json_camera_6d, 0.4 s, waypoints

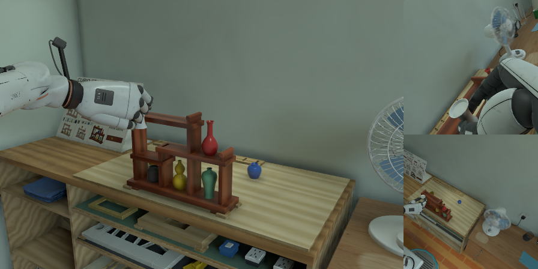R -169 -75 954, 20 15 97, 98 6 -21, 6, tips 22 47 176, 22 86 178, 10 63 89, -14 61 79, -31 59 72. Base. Camera 475, 0 -96 -28
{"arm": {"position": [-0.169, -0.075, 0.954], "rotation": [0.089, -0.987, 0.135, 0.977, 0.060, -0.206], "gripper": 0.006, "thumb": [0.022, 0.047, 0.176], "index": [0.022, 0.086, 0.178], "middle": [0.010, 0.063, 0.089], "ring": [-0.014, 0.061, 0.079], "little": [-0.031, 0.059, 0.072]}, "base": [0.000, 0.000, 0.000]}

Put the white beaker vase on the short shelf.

{"arm": {"position": [-0.164, 0.014, 0.991], "rotation": [0.093, -0.985, 0.145, 0.977, 0.062, -0.203], "gripper": 0.000, "thumb": [0.023, 0.058, 0.173], "index": [0.023, 0.076, 0.174], "middle": [0.010, 0.063, 0.089], "ring": [-0.014, 0.062, 0.079], "little": [-0.031, 0.059, 0.072]}, "base": [0.000, 0.000, 0.000]}
